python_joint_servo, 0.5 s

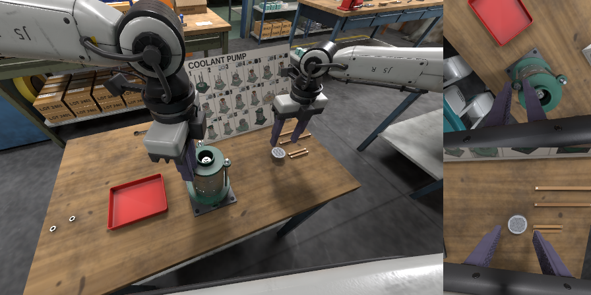R joints 99 47 -107 94 -84 80 -140, 495 -261 94, 0 0 -100, 9 -100 0, 64. L joints 115 21 -101 112 -69 80 -18, 356 37 187, 0 0 -100, 97 -25 0, 22. Torso joints 348. Base. Head -7 50. Camera 146 -9 512, 63 -8 -77, -12 -99 0
right.servo_j([1.735, 0.827, -1.862, 1.636, -1.468, 1.394, -2.444])
right.gripper.move(0.064)
left.servo_j([2.002, 0.359, -1.770, 1.950, -1.207, 1.394, -0.307])
left.gripper.move(0.022)
torso.move(0.348)
base.move(0.000, 0.000, 0.000)
head.move(-0.122, 0.880)

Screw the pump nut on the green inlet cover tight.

left.servo_j([2.124, 0.327, -1.897, 1.949, -1.116, 1.280, 0.705])
